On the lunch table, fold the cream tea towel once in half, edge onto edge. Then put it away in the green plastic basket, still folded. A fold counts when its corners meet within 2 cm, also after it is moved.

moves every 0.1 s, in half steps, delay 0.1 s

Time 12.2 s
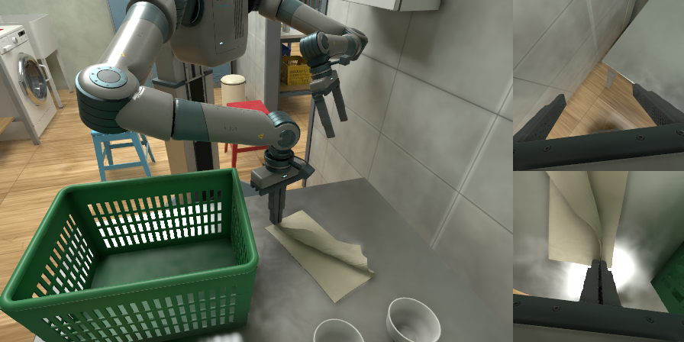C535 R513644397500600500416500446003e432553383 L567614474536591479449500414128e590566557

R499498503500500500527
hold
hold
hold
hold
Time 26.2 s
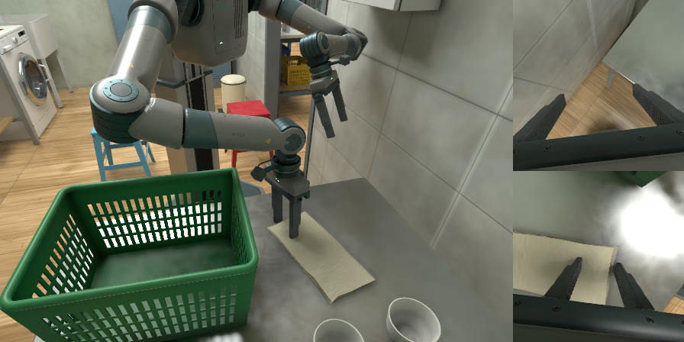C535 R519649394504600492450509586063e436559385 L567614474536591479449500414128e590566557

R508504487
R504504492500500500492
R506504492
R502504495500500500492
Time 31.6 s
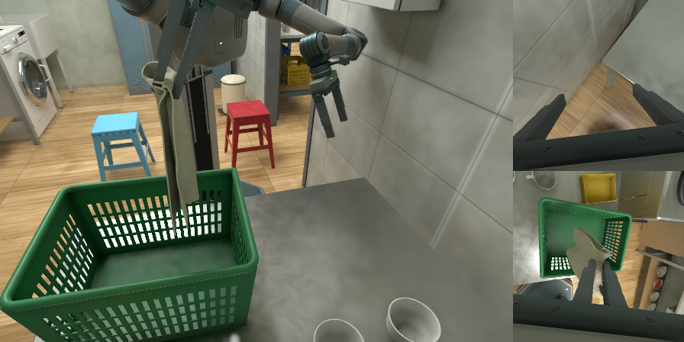C535 R466539351459591493411458483014e415486389 L567614474536591479449500414128e590566557

hold
hold
hold
hold
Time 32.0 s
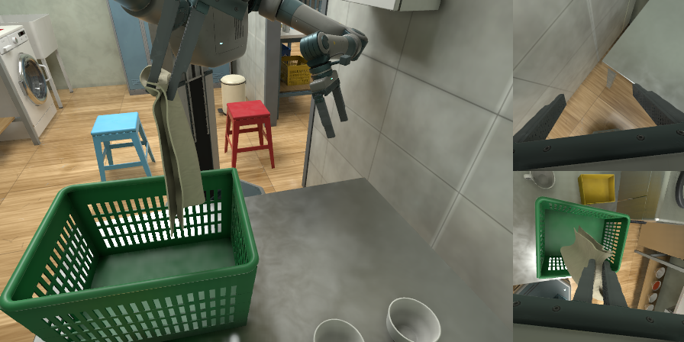C535 R466539351459591492411458483014e415485389 L568614474536591479449500414128e590566557

hold
hold
hold
hold
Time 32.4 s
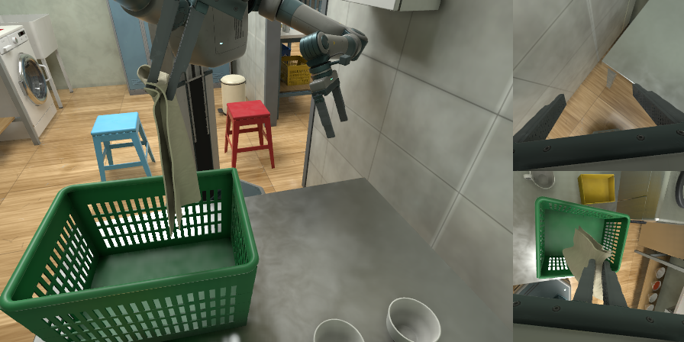C535 R466539351459591493411458483014e415486389 L567614474536591479449500414128e590566557

hold
hold
hold
hold
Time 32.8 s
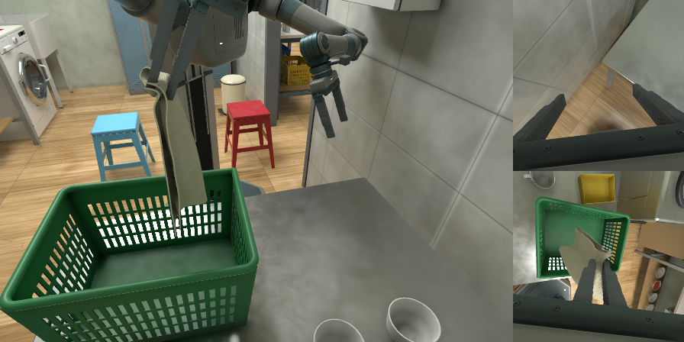C535 R466539351459591493411458483014e415486389 L567614474536591479449500414128e590566557

hold
hold
hold
hold
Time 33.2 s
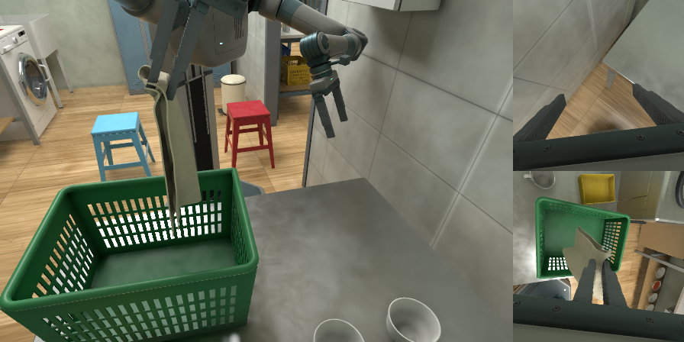C535 R466539351459591493411458483014e415486389 L567614474536591479449500414128e590566557

hold
hold
hold
hold
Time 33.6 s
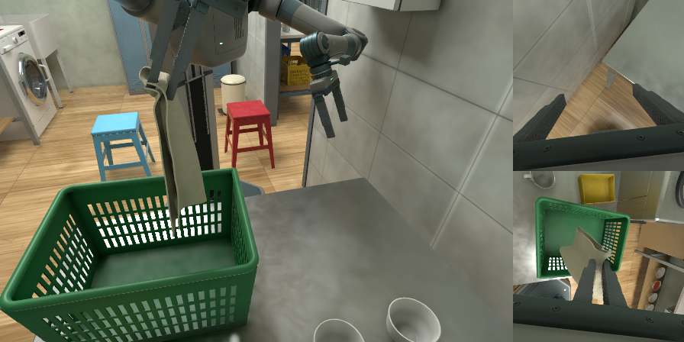C535 R466539351459591493411458483014e415486389 L567614474536591479449500414128e590566557

hold
hold
hold
hold
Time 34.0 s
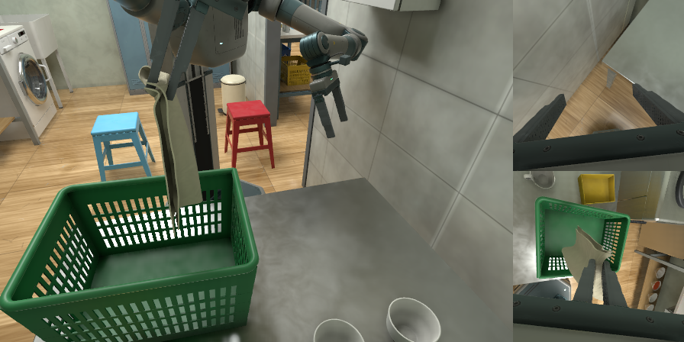C535 R466539351459591493411458483014e415486389 L567614474536591479449500414128e590566557

hold
R506520504e507520491
R513546506499500498500e510530486
R522576507
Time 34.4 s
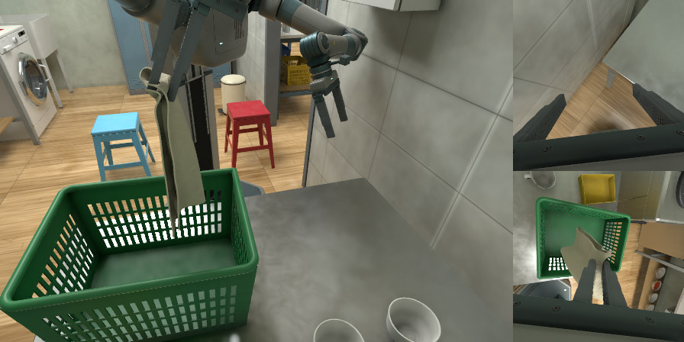C535 R467542351459591492411458483014e415488388 L567614474536591479449500414128e590566557

R527592505501500496500e515544482
R531602508e514554480
R531606508500500494500e517552481
R531606508500500494500e519550482
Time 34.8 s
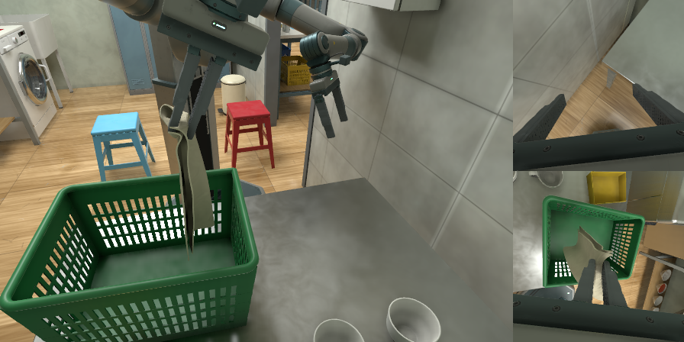C535 R472559352460591493410459483014e418496384 L567614474536591479449500414128e590566557

R531606508500500494500e520548484
R533606509502500493500e524550485
R531606508e527550486
R519606506500500494500e519546489
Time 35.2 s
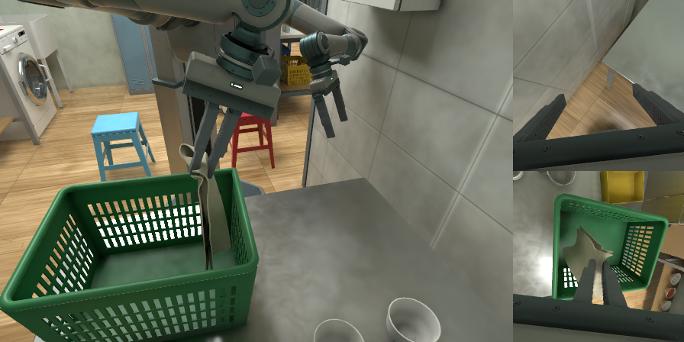C535 R477578353463593493409462483014e421504382 L567614474536591479449500414128e590566557

R501602504e501552491
R471590497500498494500e477552495
R442578493e451552500
R426570488e436550506
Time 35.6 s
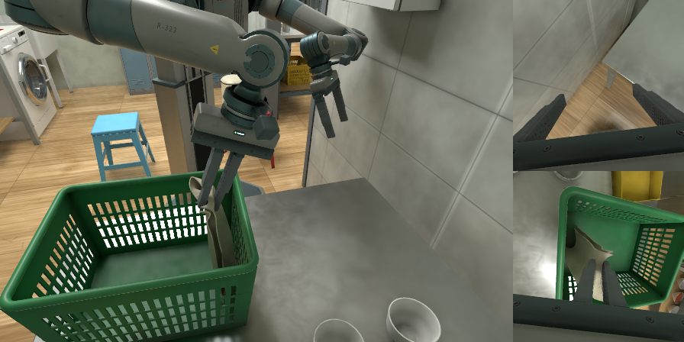C535 R475595352465594493408465482014e418513381 L568614474536591479449500414128e590566557

R419566487e433550509
R419566487499500498500
R419566487
R419566489499500498500
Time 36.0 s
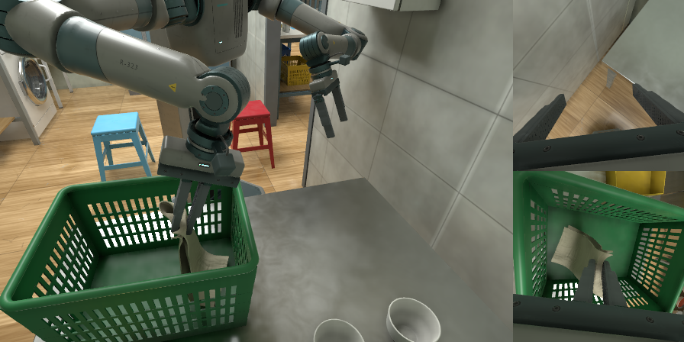C535 R461607349467594493408466482014e406521383 L567614474536591479449500414128e590565558

R419566489
R423564487499500498500
R426562488501502496500
R430558489
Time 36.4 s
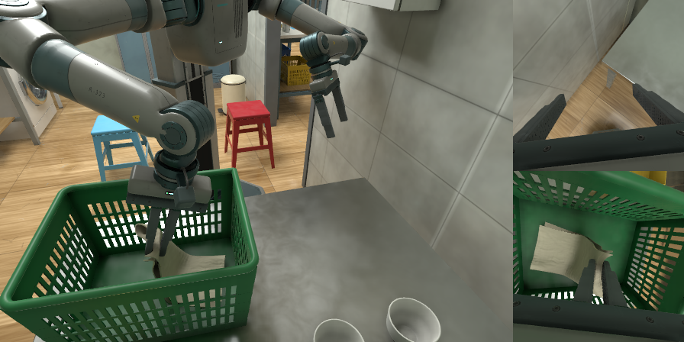C535 R448619347467594494407467482014e397525386 L567614474536591479449500414128e590565558

R433554490
R435552491499500498500
R437552491
R439554490
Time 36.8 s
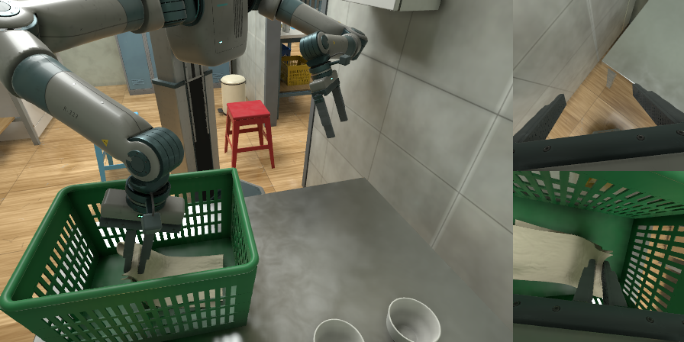C535 R436629345469595494407468482014e391527389 L567614474536591479449500414128e590565558

R442554491499500498500
R452550492
R463546496
R473540497
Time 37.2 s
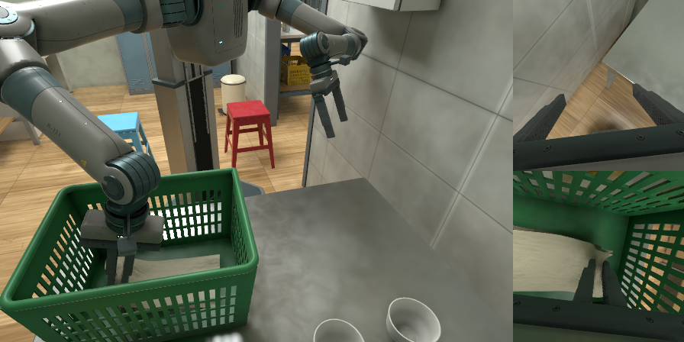C535 R428638343470595494407469482014e389529390 L567614474536591479449500414128e590565558

R480534499
R487520500
hold
hold
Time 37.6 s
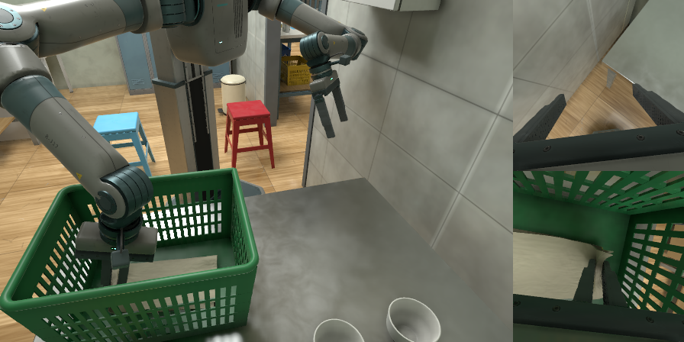C535 R425643343470595494407469482014e390529389 L567614474536591479449500414128e590565558

hold
hold
R501498502500500500518
hold
hold
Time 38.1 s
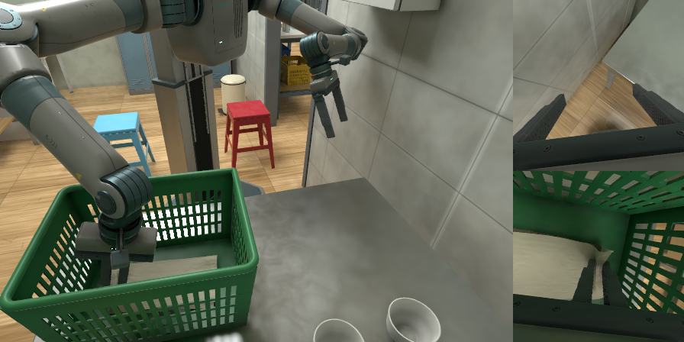C535 R425643343470595494407469482032e390529389 L567614474536591479449500414128e590565558

R499496503
R499492503
R501474502
R505454502
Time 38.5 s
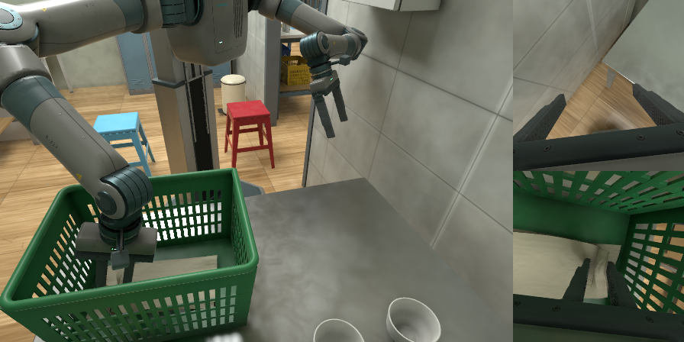C535 R425643343470595494407469482032e390529389 L567614474536591479449500414128e590565558

R510434505
R513422506
R520416508
R526412508500500500500
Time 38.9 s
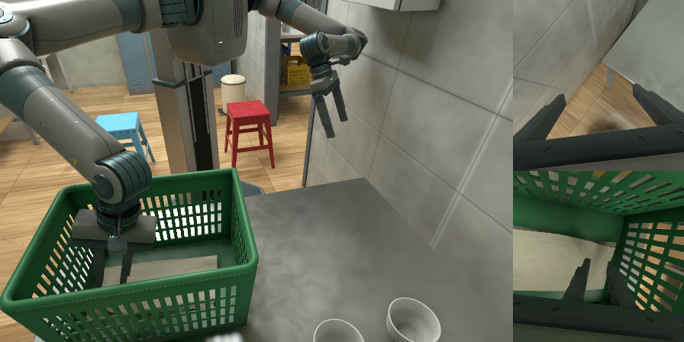C535 R427632343470595494406469482032e385528392 L567614474536591479449500414128e590565558

R539408509
R553402513501500497500
R563398516
R569394515501500497500
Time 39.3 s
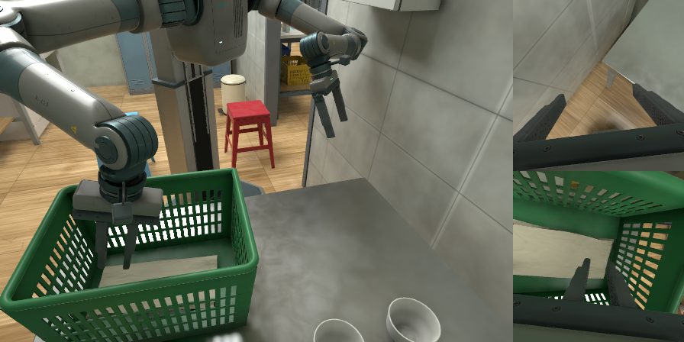C535 R434616344471595494406470482032e385527392 L567614474536591479449500414128e590565558

R570394517501500497500
R572392517
R570392517501500497500
R572392517501500497500
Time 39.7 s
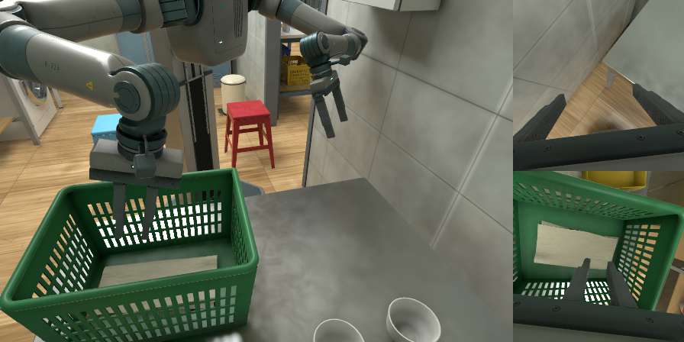C535 R446598347473596495406472482032e390525389 L567614474536591479449500414128e590565558

R567398516501500497500
R563404516
R550424514499500498500
R538442510
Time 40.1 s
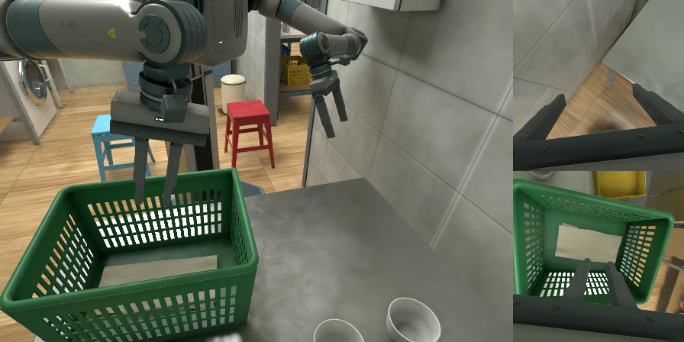C535 R458581349474596495405473482032e398521386 L567614474536591479449500414128e590565557

R520466508
R508484504
hold
hold
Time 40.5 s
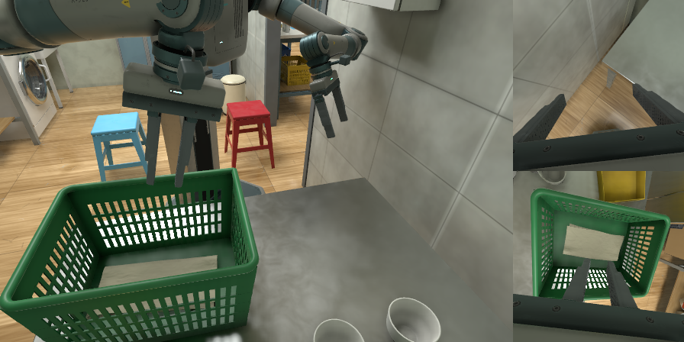C535 R462576350475597495405474482032e400520385 L567614474536591479449500414128e590565557

hold
hold
hold
hold
